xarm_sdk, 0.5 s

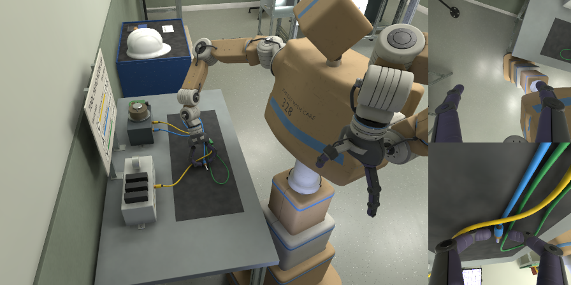R 298 -294 5, -2 54 -84, -98 17 14, 27, tips 0 -22 130, 0 21 130. L 256 318 473, 0 0 -100, 0 -100 0, 126, tips 0 75 146, 0 -74 147. Base. Camera 696 582 975, -34 -67 -66, -89 46 -1
right.set_servo_cartesian([297.6, -294.2, 4.8, 170.7, 31.7, -104.6])
right.set_gripper_position(180)
right.move_thumb(0.0, -22.0, 130.4)
right.move_index(0.0, 21.2, 130.3)
left.set_servo_cartesian([255.7, 318.2, 473.1, 179.8, -0.1, 0.0])
left.set_gripper_position(850)
left.move_thumb(0.0, 74.6, 146.0)
left.move_index(0.0, -74.1, 146.5)
base.move(0.0, 0.0, 0.0)

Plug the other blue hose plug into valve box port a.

right.set_servo_cartesian([303.1, -298.0, 2.9, 172.5, 31.8, -106.2])
right.set_gripper_position(128)
right.move_thumb(0.0, -17.9, 128.4)
right.move_index(0.0, 15.2, 128.3)
left.set_servo_cartesian([255.6, 318.1, 473.1, 179.7, 0.0, 0.1])
